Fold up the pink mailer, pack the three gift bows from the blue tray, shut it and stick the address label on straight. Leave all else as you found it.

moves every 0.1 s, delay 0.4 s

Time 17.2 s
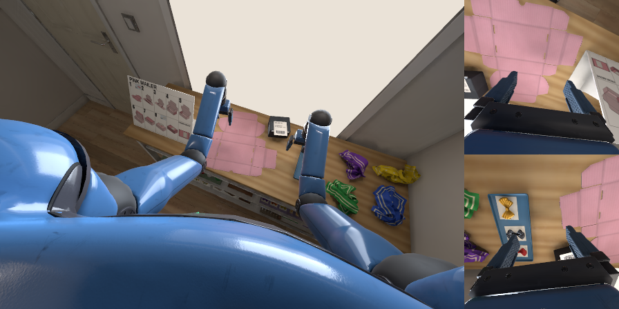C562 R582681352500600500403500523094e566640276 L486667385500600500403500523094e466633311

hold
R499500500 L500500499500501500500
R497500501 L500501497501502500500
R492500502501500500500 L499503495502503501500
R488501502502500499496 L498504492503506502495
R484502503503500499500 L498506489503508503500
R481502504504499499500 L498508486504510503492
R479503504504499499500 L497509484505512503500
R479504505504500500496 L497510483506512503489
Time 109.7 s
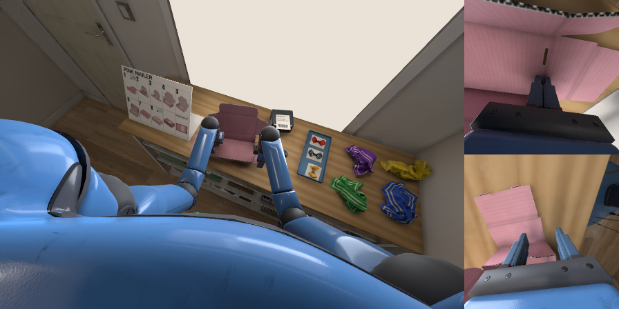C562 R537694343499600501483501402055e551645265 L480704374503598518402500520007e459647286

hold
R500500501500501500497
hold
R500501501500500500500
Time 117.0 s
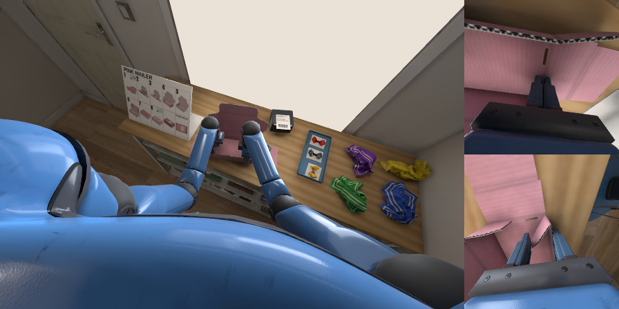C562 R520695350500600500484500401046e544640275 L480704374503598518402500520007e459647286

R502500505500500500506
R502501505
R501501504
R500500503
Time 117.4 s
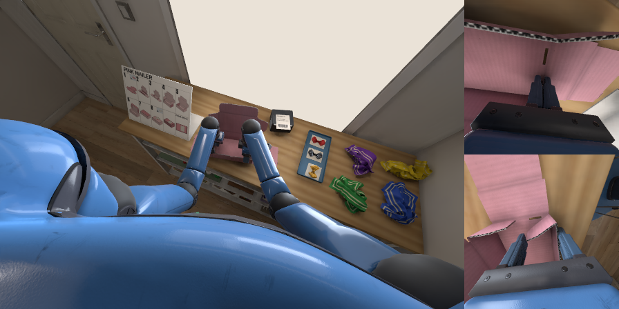C562 R520695352500600500483500401063e544639276 L480704374503598518402500520007e459647286

hold
hold
R500500501500500500505
hold
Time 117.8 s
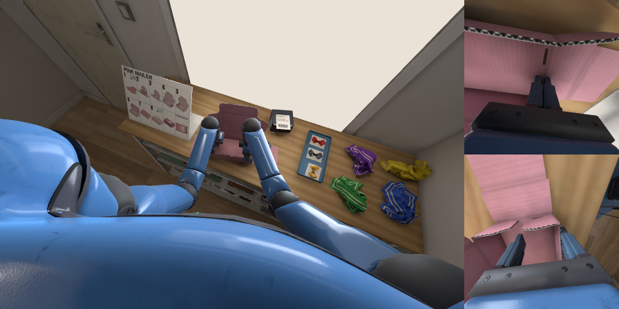C562 R521695354500600500483500401069e544639278 L480704374503598518402500520007e459647286

hold
hold
R500500501500500500497
hold
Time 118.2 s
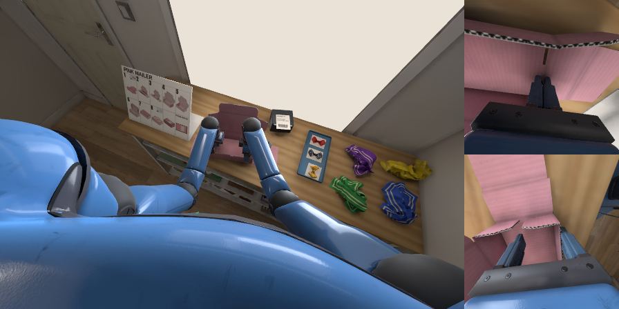C562 R521695354500600500483500401069e544639278 L480704374503598518402500520007e459647286

hold
hold
R500499500
R500496500499500500503
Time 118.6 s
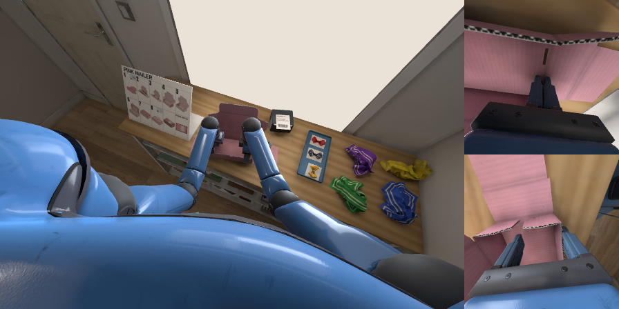C562 R521695354500600501483501401071e544639278 L480704374503598518402500520007e459647286

R501490499
R502485499500502501506
R504484498500506500500
R506485499500509500507
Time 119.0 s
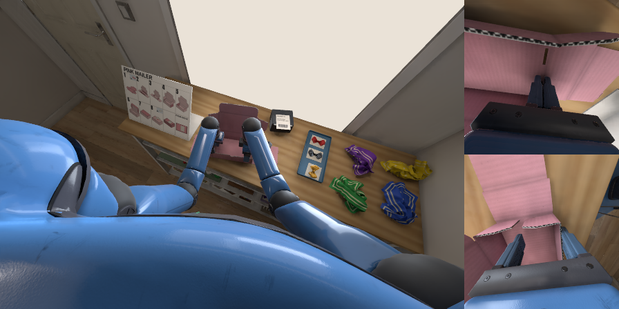C562 R521694354500600500483500401071e544639278 L480704374503598518402500520007e459647286

R509491500499512500500
R511498500499513500500
R513500501500514500500
R514501501500514500503
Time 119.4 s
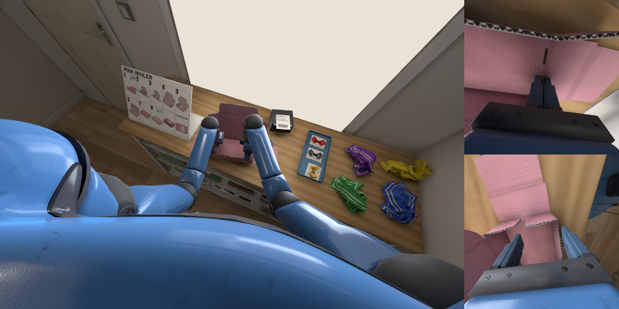C562 R522687353500600501476501403078e545639277 L480704375503598518402500520007e459647286

R515501501500514500500
R515501502500514500500
R515500503500514500500
R516500503499514500503
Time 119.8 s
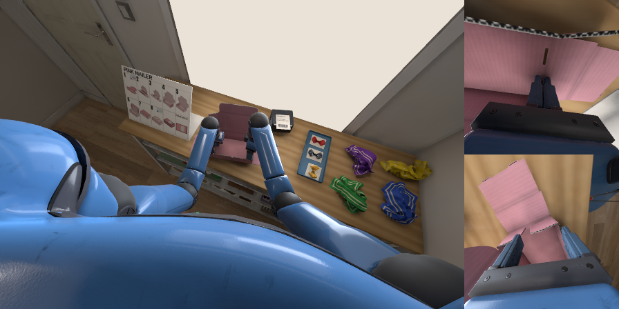C562 R527686353500600500458500409082e546640277 L480704374503598518402500520007e459647286

R516500503499513500500
R515500503500513500500
R513500503500514499500
R513501502500514499500
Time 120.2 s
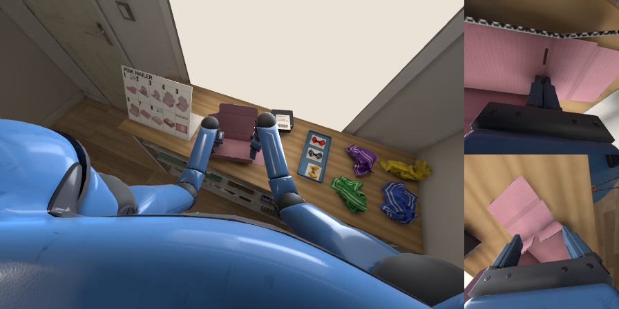C562 R534687354500600500440500420085e549640276 L480704374503598518402500520007e459647286

R512501502500514500500
R511502501500514501503
R510504501500514501500
R511505501500514501500
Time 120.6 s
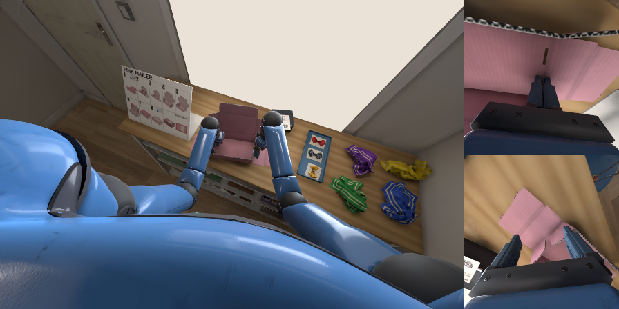C562 R541687355500600500423500437084e552640277 L480704374503598518402500520007e459647286

R511506501500513500500
R510507501500513500500
R509508501500514501500
R509509500499514501500
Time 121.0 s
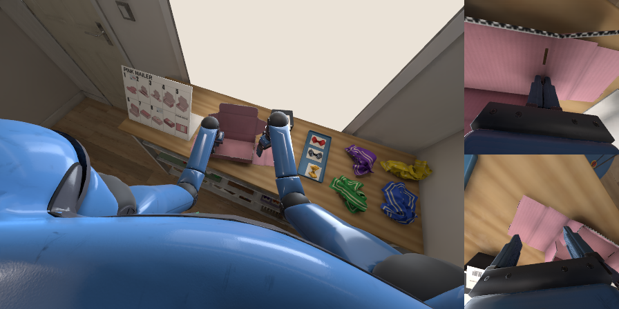C562 R545688355499600500412499453087e553640276 L480704374503598518402500520007e459647286

R508510501499514501500
R507510502500514501506
R506510502500514500500
R504511503500513500500
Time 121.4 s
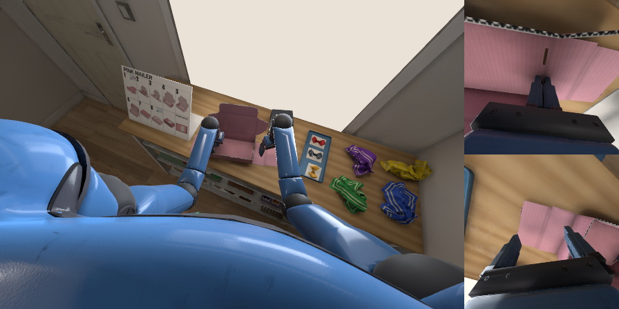C562 R550691355498600500403498475087e555641276 L480704374503598518402500520007e459647286

R503513505500513501500
R503515505500513501497
R502515504500511501500
R501514504500509500500
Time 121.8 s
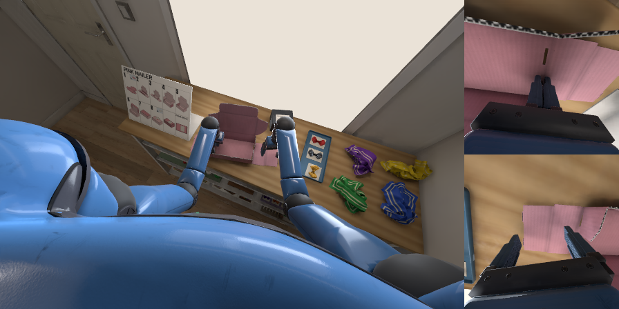C562 R552696355497600500400497496093e556641276 L480704374503598518402500520007e459647286

R501510504500506500507
R500506503500503500500
hold
hold
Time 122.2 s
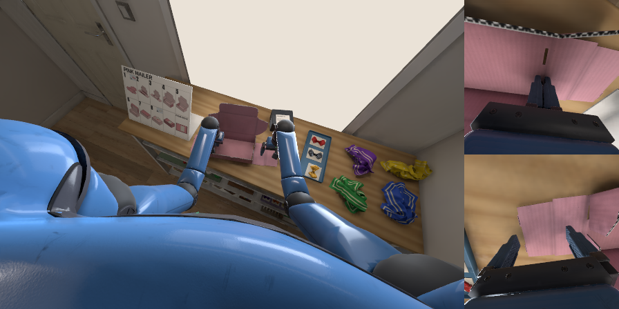C562 R553701357496600501401496511093e557640277 L480704374503598518402500520007e459647286

hold
hold
hold
R500502501500501501500
R499503501 L500507499
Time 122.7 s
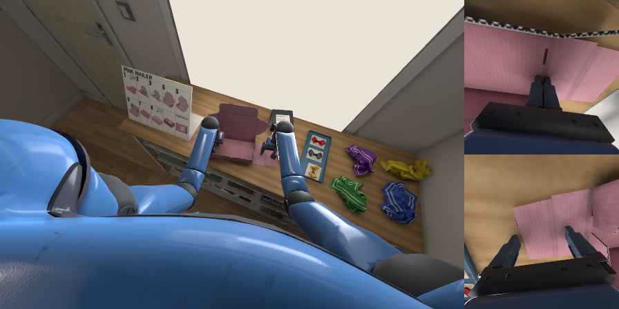C562 R553704358496600501401496516090e557640278 L480704374503598518402500520007e459647286

R499503501
R498503501
R499504501
R499503501
hold
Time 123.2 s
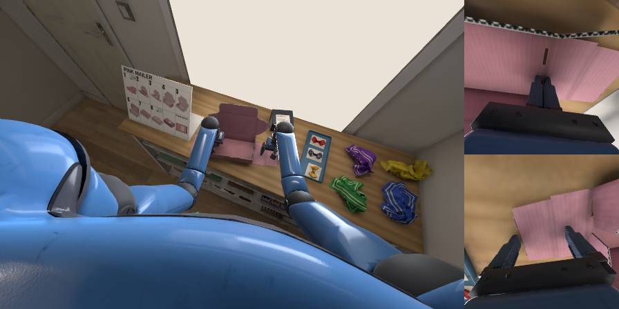C562 R553704358495600501402495517090e557640278 L480704375503598518402500520007e459647286

hold
hold
hold
hold
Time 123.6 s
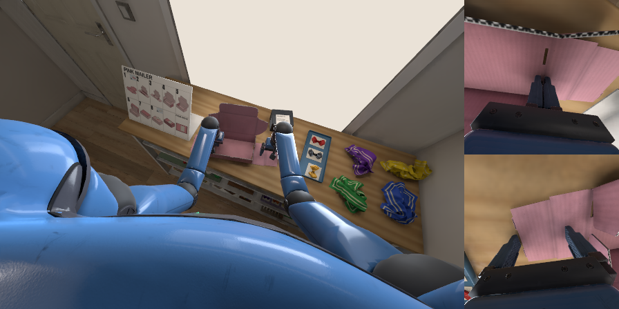C562 R553705358496600501401496517091e557640278 L480704375503598519402500520007e459647286

hold
R499502501
R498502501
R497502502
R496501502
R495501502
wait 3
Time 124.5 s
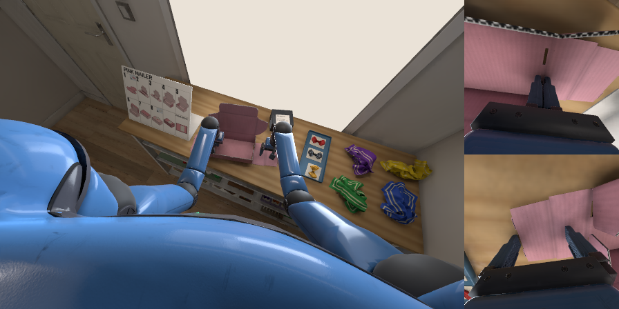C562 R552705358496600501402496517091e556640278 L479704375503598519402500520007e459647286

hold
R498501501
R498499501
R498498501
R498496501
R498495501
R497495501
R497495501
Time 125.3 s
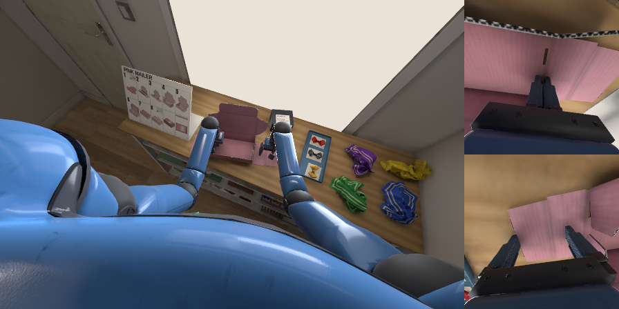C562 R551705358496600501402496517091e556640278 L479704375503598519402499520007e459647286

R497495501
R497495502
R496495502
R496494502
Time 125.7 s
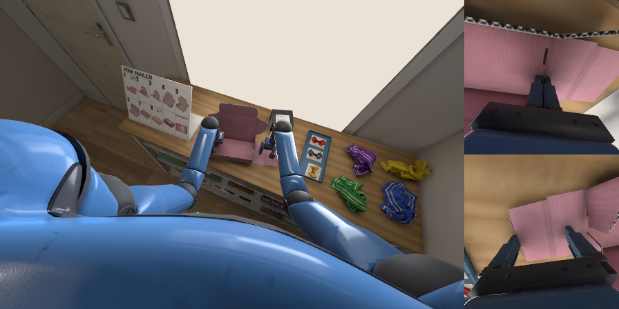C562 R551702358496600501402496517092e556640278 L479704375503598519402499520007e459647286

R496495502500500501500
R496495502
R496495502
R496495502
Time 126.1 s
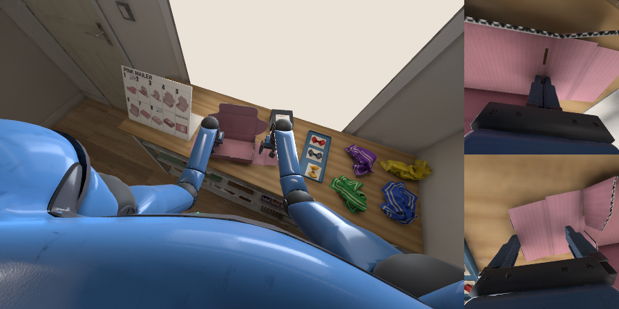C562 R551700358496600501402496517092e556640278 L479704375503598519402499520007e459647286

R496495502
R495495502
R495495502
R496495502
